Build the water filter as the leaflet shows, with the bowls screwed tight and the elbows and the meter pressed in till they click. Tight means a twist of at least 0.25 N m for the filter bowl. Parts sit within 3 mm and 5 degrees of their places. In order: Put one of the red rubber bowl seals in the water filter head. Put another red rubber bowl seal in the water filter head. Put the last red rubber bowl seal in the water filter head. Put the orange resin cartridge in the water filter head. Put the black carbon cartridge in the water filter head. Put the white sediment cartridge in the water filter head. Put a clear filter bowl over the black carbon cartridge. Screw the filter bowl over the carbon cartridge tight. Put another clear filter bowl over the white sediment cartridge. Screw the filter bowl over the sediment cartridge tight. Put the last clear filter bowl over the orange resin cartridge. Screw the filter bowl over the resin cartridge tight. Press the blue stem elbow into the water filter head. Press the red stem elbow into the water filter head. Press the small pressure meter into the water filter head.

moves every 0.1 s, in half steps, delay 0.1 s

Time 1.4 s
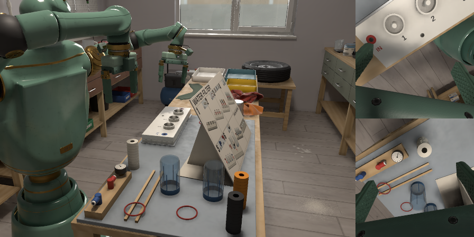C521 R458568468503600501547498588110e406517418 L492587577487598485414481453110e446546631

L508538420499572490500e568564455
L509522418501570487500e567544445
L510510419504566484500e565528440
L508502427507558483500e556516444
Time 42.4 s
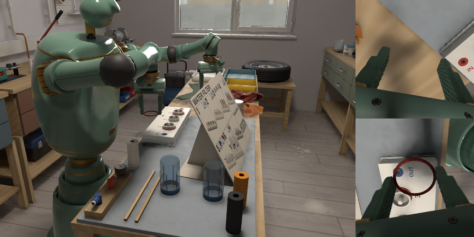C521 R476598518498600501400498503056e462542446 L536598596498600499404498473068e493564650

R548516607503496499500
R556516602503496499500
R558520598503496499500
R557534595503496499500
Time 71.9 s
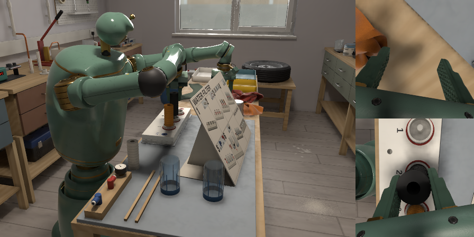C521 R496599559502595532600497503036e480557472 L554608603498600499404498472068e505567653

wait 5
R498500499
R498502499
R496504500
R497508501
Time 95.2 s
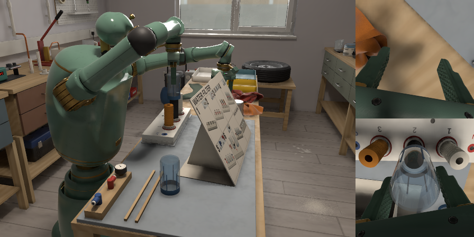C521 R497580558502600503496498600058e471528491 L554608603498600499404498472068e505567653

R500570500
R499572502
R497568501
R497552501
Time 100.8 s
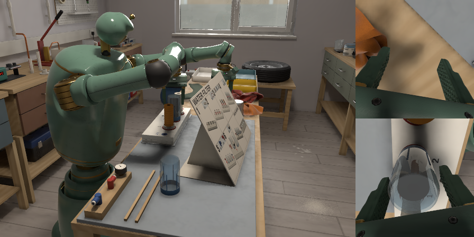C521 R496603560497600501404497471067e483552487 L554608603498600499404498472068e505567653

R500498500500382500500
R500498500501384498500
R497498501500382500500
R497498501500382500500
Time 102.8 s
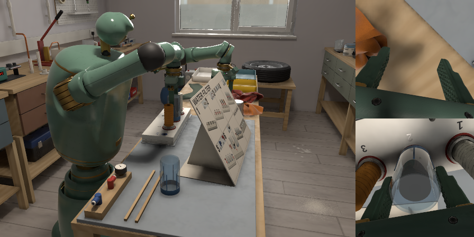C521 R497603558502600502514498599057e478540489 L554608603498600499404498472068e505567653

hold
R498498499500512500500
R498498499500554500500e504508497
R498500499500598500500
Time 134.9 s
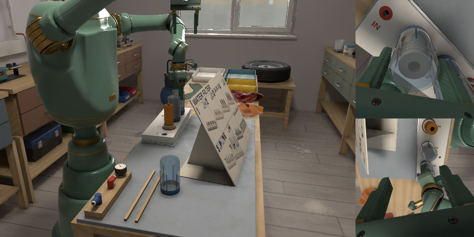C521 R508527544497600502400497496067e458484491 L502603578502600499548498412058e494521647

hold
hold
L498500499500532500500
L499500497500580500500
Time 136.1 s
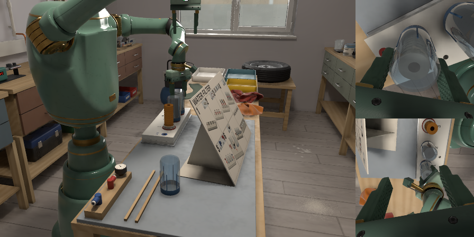C521 R508527544497600502400497496067e458484491 L500603579499600498416498446058e493528649

L497500496500620500500
L497500496500620500500
L497500496500620500500
L497500496500620500500
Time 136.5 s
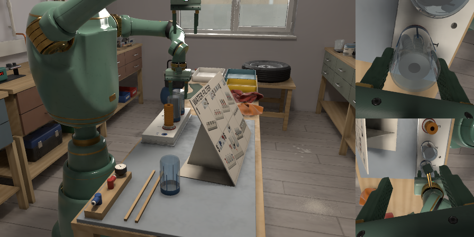C521 R508527544497600502400497496067e458484491 L499604580498600500409498542058e492533650

L497500496500620500500
L497500496500620500500
L496500498500618500500
L495500497500618500500
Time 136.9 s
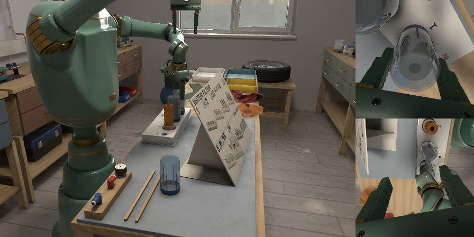C521 R508527544497600502400497496067e458484491 L500604582499600502476498597058e491537651

L495500497500620500500
L495500497500620500500
L496500498500620500500
L496500498502618501500
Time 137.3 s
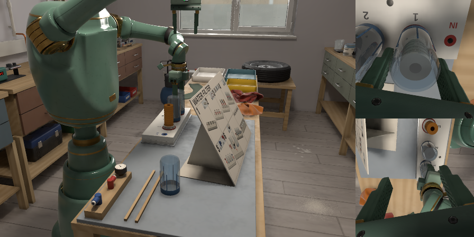C521 R508527544497600502400497496067e458484491 L502604582500600502551498586058e491540651

L496500498502618501500
L496500498500620500500
L498500499500590500500
L498500499500540500500
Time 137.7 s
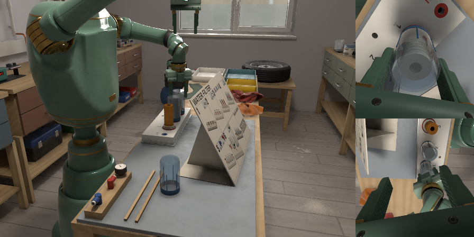C521 R508527544497600502400497496067e458484491 L503604581502600501600498506058e489545651

hold
hold
L498500499500500500514
L498500499500500500509
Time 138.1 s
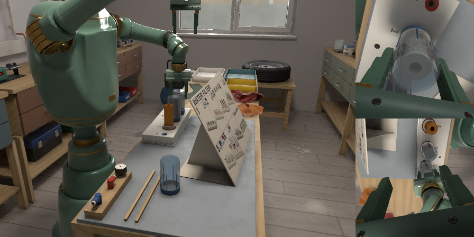C521 R508527544497600502400497496067e458484491 L503604580502600501600498497058e489545651

hold
hold
hold
hold
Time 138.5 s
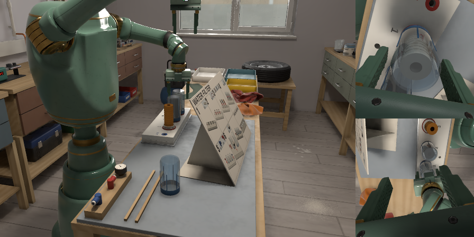C521 R508527544497600502400497496067e458484491 L503604580502600501600498497067e489545651

hold
hold
L497498501500490500500
L497498501500446500500
L500498500500404500500
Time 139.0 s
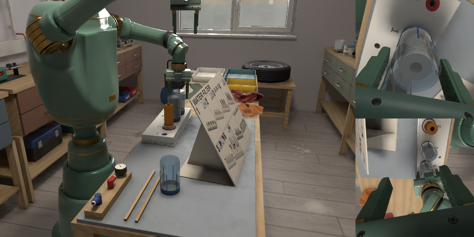C521 R508527544497600502400497496067e458484491 L503604580502600501600498500067e489545651

L501498498501386498500
L500500500501382498500
L500498500498382499500
L497498501498382499500
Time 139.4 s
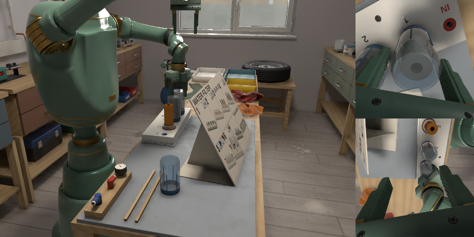C521 R508527544497600502400497496067e458484491 L502604581501600503570497572067e491541651

L497498501500382500500
L498498499500384500500
L500500500500384500500
L500500500500384500500
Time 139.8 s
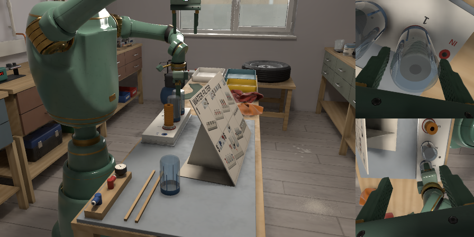C521 R508527544497600502400497496067e458484491 L500604581499600502478498598067e491536651

L500500500500382500500
L498498499500384500500
L498498499500382500500
L498498499500380500500
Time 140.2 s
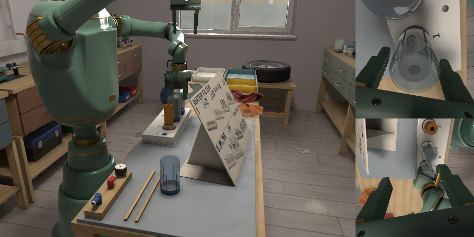C521 R508527544497600502400497496067e458484491 L499604580498600501416498554067e492534650

L498498499500384500500
L498500499500382500500
L499500502500384500500
L499498502498384499500
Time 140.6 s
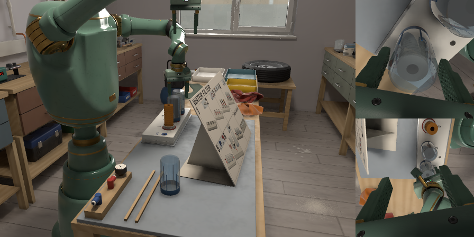C521 R508527544497600502400497496067e458484491 L499604578499600499410499457067e493529649

L500498500498384499500
L500500500500382500500
L498498499500380500500
L498498499500380500500
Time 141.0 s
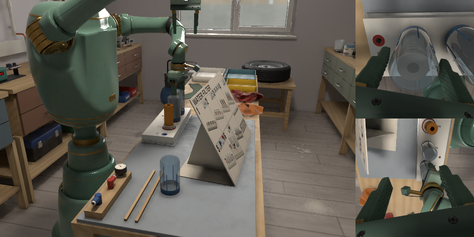C521 R508527544497600502400497496067e458484491 L501604578501600498475499403067e494525648

L498498499500382500500
L500498500500396500485
L499500502500438500500
L498500499498480499500
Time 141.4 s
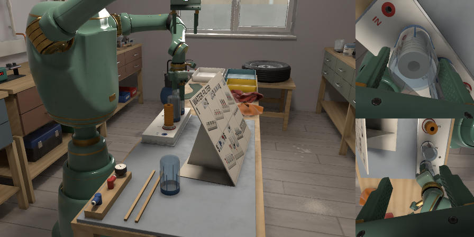C521 R508527544497600502400497496067e458484491 L502604578502600500548499412063e494522646

hold
L498500499498512499500
L500500500500554500500
L500500500500596500500
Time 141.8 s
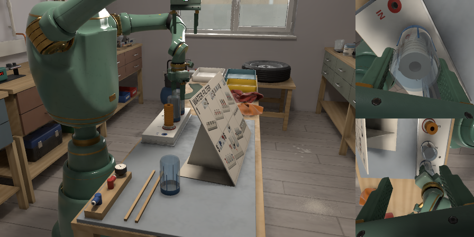C521 R508527544497600502400497496067e458484491 L502604579502600500553499415058e494521647

L500500500500614500500
L500500500500618500500
L501500498500618500500
L499500497500618500500
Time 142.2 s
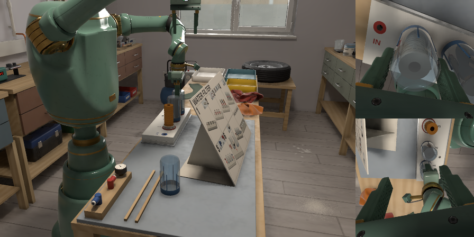C521 R508527544497600502400497496067e458484491 L501604578501600498466499406058e493526649

L499500497500618500500
L499500497502620501500
L497500496502620501500
L497500496500618500500
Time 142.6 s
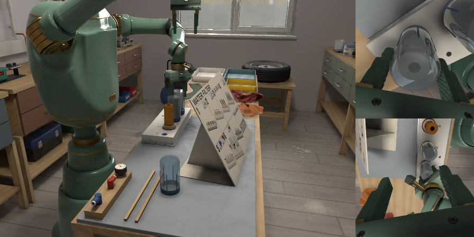C521 R508527544497600502400497496067e458484491 L499604579499600499410499457058e493529649

L497500496500618500500
L497500496500618500500
L497500496502618501500
L497500496502620501500
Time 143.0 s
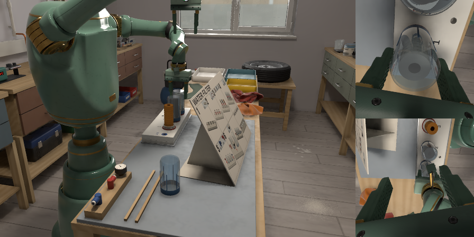C521 R508527544497600502400497496067e458484491 L499604581499600500409499542058e492533650

L496500495502618501500
L495500497502618501500
L495500497502618501500
L495500497502618501500
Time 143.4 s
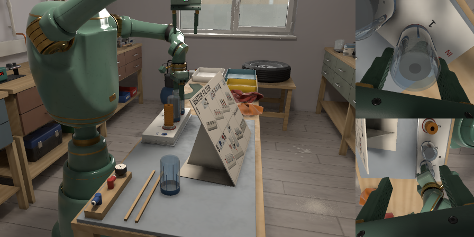C521 R508527544497600502400497496067e458484491 L501604582500600502488498599058e491538651

L494500499502618501500
L494500499502616501500
L494500499502618501500
L496500500502616501500
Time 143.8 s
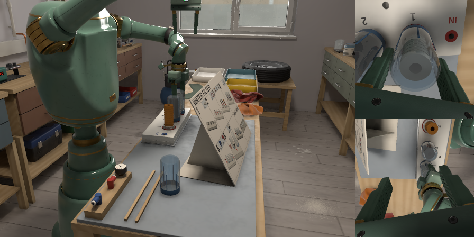C521 R508527544497600502400497496067e458484491 L502604581501600501569498572058e490542651

L495500502502620501500
L495500502503608499500
L496500503503564499500
hold
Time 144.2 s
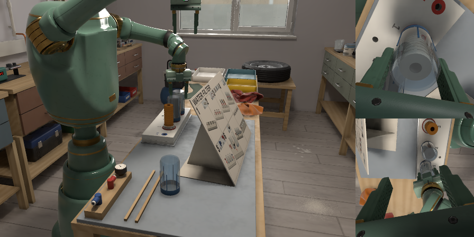C521 R508527544497600502400497496067e458484491 L503604580502600501600498506058e489544651

L497500501
hold
L497500501500500500514
L497500501500500500509
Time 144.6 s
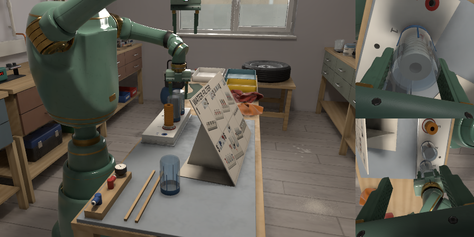C521 R508527544497600502400497496067e458484491 L503604580502600501600498496059e489545651

hold
hold
L499500502501488498500
L499498502501448498500
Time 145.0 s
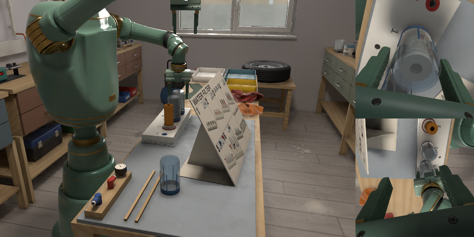C521 R508527544497600502400497496067e458484491 L503604580502600501600498500067e489545651

L500498500500408500500
L500498500500390500500
L498498499500388500500
L498498499500388500500
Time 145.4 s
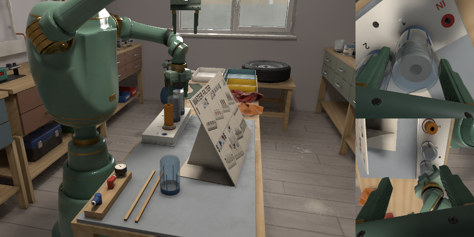C521 R508527544497600502400497496067e458484491 L502604582501600502579498561067e490542651

L498500499500388500500
L500500500500388500500
L500500500500388500500
L500498500501386498500
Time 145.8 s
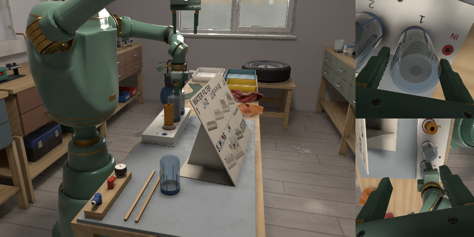C521 R508527544497600502400497496067e458484491 L500604582499600502506498600067e491539651

L500498500501388498500
L498498499500388500500
L498498499500388500500
L498500499500388500500
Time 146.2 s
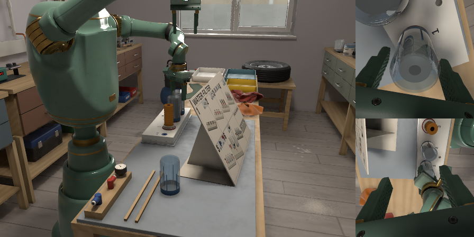C521 R508527544497600502400497496067e458484491 L499604580498600501422498562067e492534650

L498500499500388500500
L498498499500386500500
L500498500500388500500
L499498502500388500500
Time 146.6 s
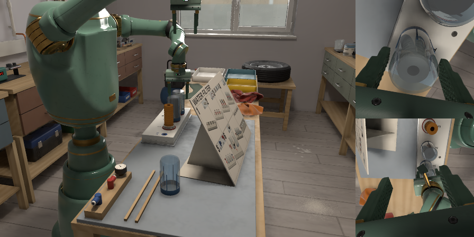C521 R508527544497600502400497496067e458484491 L499604579498600499402498482067e493530649

L497498501500388500500
L497498501500386500500
L500498500500388500500
L500498500500390500500
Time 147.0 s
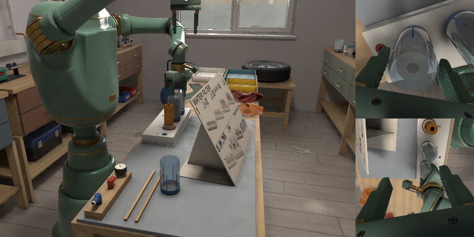C521 R508527544497600502400497496067e458484491 L500604578500600498449498414067e493526648

L500500500500400500485
L498500499501440498500
L498500499500478500500
hold
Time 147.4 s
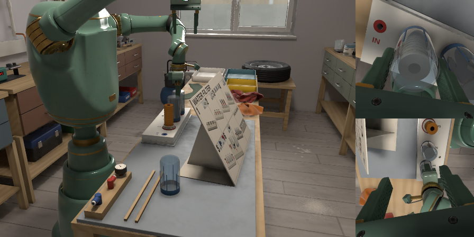C521 R508527544497600502400497496067e458484491 L501604578501600499495499400057e494524648

L498500499500512500500
L498500499500556500500
L498500499500598500500
L498500499500614500500
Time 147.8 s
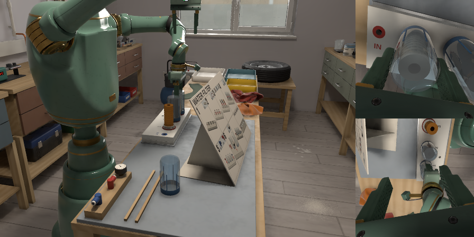C521 R508527544497600502400497496067e458484491 L501604578500600498458499409057e493526648

L498500499500618500500
L499500497500618500500
L499500497500618500500
L499500497500618500500
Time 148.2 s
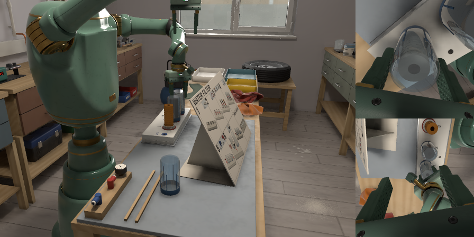C521 R508527544497600502400497496067e458484491 L499604579499600499406499465057e493529649

L499500497500618500500
L498500499500616500500
L498500499500618500500
L498500499502620501500
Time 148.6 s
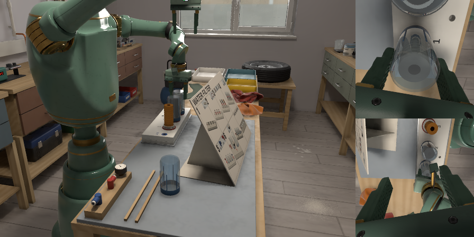C521 R508527544497600502400497496067e458484491 L499604580498600500414499550057e492533650

L498500499502618501500
L498500499500616500500
L498500499500616500500
L498500499502618501500
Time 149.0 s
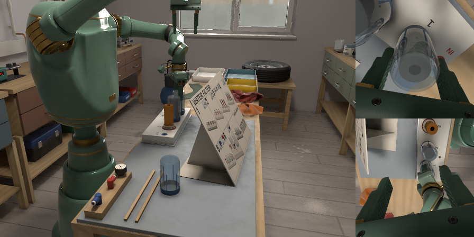C521 R508527544497600502400497496067e458484491 L500604582500600502496498600057e491538651

L498500499502618501500
L498500499502616501500
L498500499502612501500
L498500499502588501500
